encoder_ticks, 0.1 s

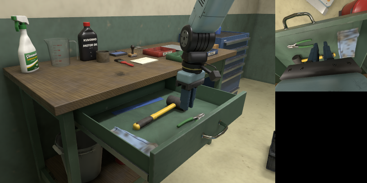R joints 51 13 -17 136 10 30 -31, 330 -385 152, 3 -2 -100, 71 70 1, 19. Camera 493 259 457, 1 -93 -37, -100 -1 1
2634,2191,1856,3601,2159,2389,1695,19

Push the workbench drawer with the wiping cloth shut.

2682,2167,1830,3641,2144,2382,1632,19
